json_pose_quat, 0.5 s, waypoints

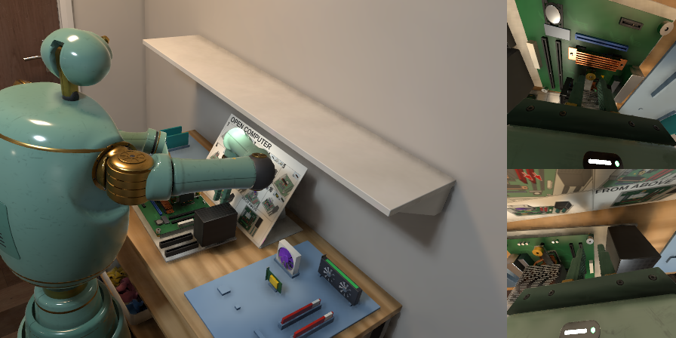R 478 -149 93, -25 3 -97, -10 -99 -1, 24. L 393 -3 84, 27 -7 -96, 29 96 1, 24. Base. Camera -404 -942 964, 68 51 -53, 66 -75 11
{"right": {"position": [0.478, -0.149, 0.093], "rotation": [0.010, -0.990, 0.051, 0.128], "gripper": 0.024}, "left": {"position": [0.393, -0.003, 0.084], "rotation": [0.141, 0.146, 0.979, -0.017], "gripper": 0.024}, "base": [0.000, 0.000, 0.000]}

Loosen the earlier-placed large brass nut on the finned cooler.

{"right": {"position": [0.477, -0.149, 0.093]}, "left": {"position": [0.395, -0.003, 0.082], "rotation": [0.145, 0.144, 0.979, -0.019]}}
